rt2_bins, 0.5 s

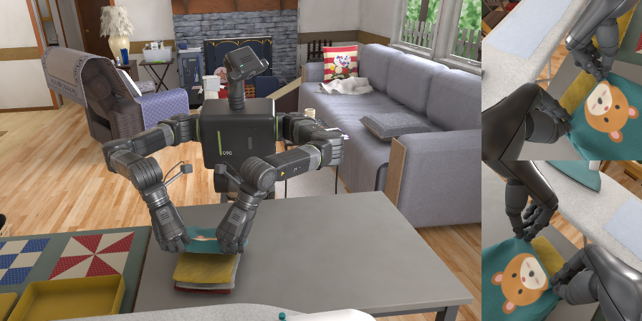R 620 -101 926, -33 12 -93, 85 46 -24, 0, tips 14 38 125, 25 46 124, 5 51 126, -13 47 122, -28 49 109. L 621 15 925, -34 -12 -93, -84 48 24, 0, tips 16 -39 125, 22 -53 127, 4 -52 126, -12 -47 122, -27 -49 110. Base. Camera 1414 139 1547, -90 -9 -42, -8 100 -4

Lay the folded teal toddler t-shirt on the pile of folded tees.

0 139 126 120 128 133 128 255 128 128 128 128 128 128 128 128 128 128 128 128 128 128 128 137 125 120 127 134 128 255 128 128 128 128 128 128 128 128 128 128 128 128 128 128 128 128 128 128
